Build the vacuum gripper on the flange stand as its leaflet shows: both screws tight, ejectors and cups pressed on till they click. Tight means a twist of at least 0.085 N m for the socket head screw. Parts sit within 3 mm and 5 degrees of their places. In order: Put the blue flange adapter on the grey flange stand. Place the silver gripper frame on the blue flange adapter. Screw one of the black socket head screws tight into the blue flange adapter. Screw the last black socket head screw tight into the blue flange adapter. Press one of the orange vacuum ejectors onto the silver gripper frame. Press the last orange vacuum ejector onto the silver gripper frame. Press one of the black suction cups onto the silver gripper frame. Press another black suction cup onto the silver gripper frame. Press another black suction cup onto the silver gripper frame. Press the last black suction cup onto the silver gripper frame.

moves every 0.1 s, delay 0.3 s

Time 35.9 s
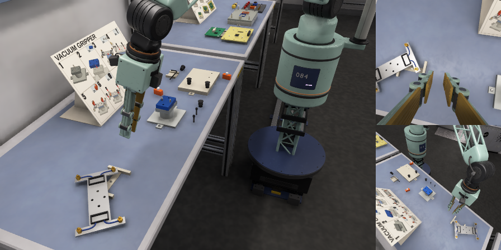C536 R454633431471596497522509597029e556511513

R490528484504482508500
R495517493500491505500
R497508499499497503500
hold
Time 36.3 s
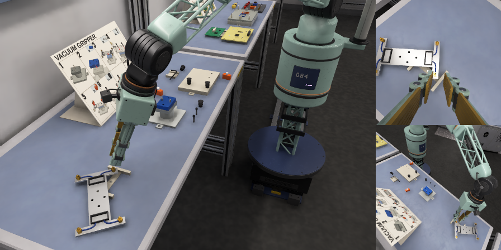C536 R447646415463593496475495597029e554533502

hold
hold
hold
R499506499
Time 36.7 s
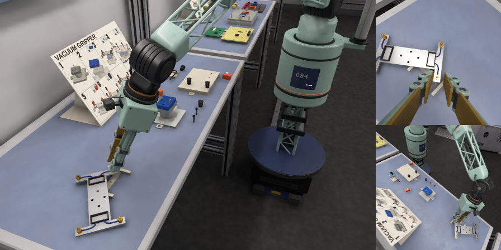C536 R446649414460592494471494596029e554535501

R497512497
R496516497
R496513498499499500500
R498507499
